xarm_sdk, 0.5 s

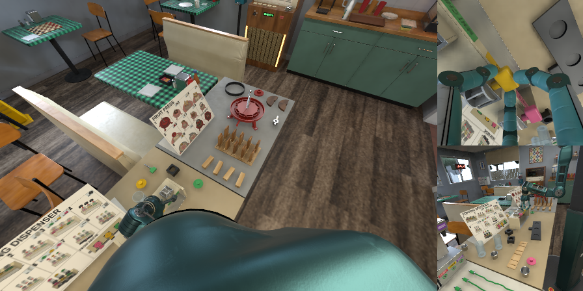R 347 137 150, -3 5 -100, -90 44 5, 31, tips 0 -29 152, 12 7 148, -24 14 152. Base. Head -25 55. Camera 95 -31 923, 52 -24 -82, -42 -91 0
arm.set_servo_cartesian([347.3, 136.7, 149.9, 177.0, 1.6, -116.2])
arm.set_gripper_position(177)
arm.move_thumb(0.0, -29.0, 152.2)
arm.move_index(12.4, 7.2, 147.9)
arm.move_middle(-24.2, 13.9, 151.9)
base.move(0.0, 0.0, 0.0)
head.move(-25.1, 54.9)

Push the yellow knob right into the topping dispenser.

arm.set_servo_cartesian([350.1, 137.9, 150.3, 177.0, 1.6, -116.2])
arm.set_gripper_position(92)
arm.move_thumb(0.0, -18.9, 148.4)
arm.move_index(10.6, 6.6, 147.5)
arm.move_middle(-11.1, 5.9, 146.7)
